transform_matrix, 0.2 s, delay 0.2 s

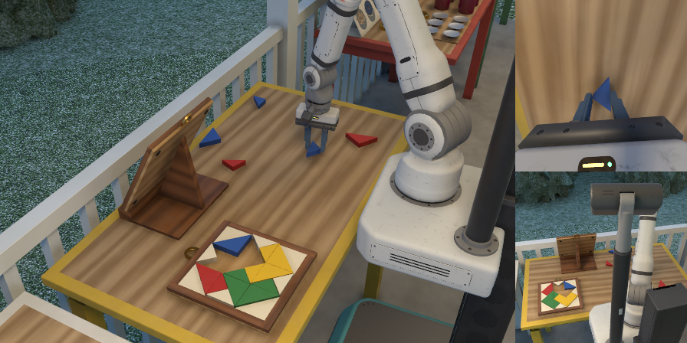R 388 -153 41, 0 0 -100, 100 9 0, 33. Base. Camera -35 1140 960, 34 -73 -60, -91 -42 -1
matrix: -0.093 0.996 0.000 0.388 0.996 0.093 -0.001 -0.153 -0.001 0.000 -1.000 0.041; gripper: 0.033
base: 0.000 0.000 0.000

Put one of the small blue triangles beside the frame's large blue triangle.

matrix: 0.070 0.998 0.001 0.393 0.998 -0.070 -0.003 -0.107 -0.003 0.001 -1.000 0.074; gripper: 0.029
